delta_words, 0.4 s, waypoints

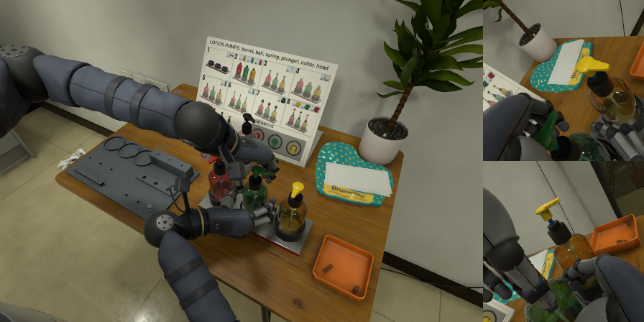R 24 522 378, 46 35 82, 87 0 -50, 73, tips 15 2 124, 24 90 126, 7 90 125, -10 41 62, -21 39 56. L 24 466 379, 0 100 0, -88 0 -47, 52, tips 14 -13 125, 21 -80 125, 4 -80 125, -13 -80 122, -28 -82 110. Base. Camera 604, -1 72 69, 100 1 0

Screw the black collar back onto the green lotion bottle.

R right 0 close 1t500501500i499500500m500500500r500499503l500500503 L up 9 open 1t501500500i500500501m500500500r500499500l500500500 B500500500
